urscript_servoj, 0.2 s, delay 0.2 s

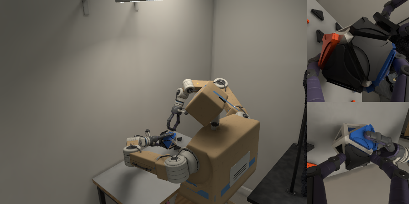R joints 122 35 -107 90 -62 39 66, 443 -161 234, 1 48 -87, -2 87 48, 43, tips 0 -30 146, 0 30 147. L joints 81 6 -97 54 -16 52 -150, 446 -116 161, -24 -94 -25, -59 -6 80, 115, tips 0 65 148, 0 -68 148. Torso joints 467. Base. Camera -529 935 1020, 67 -64 -38, -71 -70 -5
servoj([2.1339, 0.6052, -1.8725, 1.5668, -1.0765, 0.6871, 1.1533]) # right
rq_move(167) # right
set_thumb([0.000, -0.030, 0.146]) # right
set_index([0.000, 0.030, 0.147]) # right
servoj([1.4154, 0.1005, -1.6990, 0.9461, -0.2753, 0.9003, -2.6147]) # left
rq_move(21) # left
set_thumb([0.000, 0.065, 0.148]) # left
set_index([0.000, -0.068, 0.148]) # left
set_torso([0.467])
set_base([0.000, 0.000, 0.0000])

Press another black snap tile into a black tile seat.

servoj([2.1081, 0.6330, -1.8606, 1.5929, -1.0505, 0.6655, 1.1560]) # right
rq_move(197) # right
set_thumb([0.000, -0.021, 0.144]) # right
set_index([0.000, 0.016, 0.144]) # right
servoj([1.4162, 0.1003, -1.6994, 0.9462, -0.2753, 0.9005, -2.6144]) # left
rq_move(52) # left
set_thumb([0.000, 0.033, 0.151]) # left
set_index([0.000, -0.024, 0.151]) # left
set_base([0.000, 0.000, 0.0001])
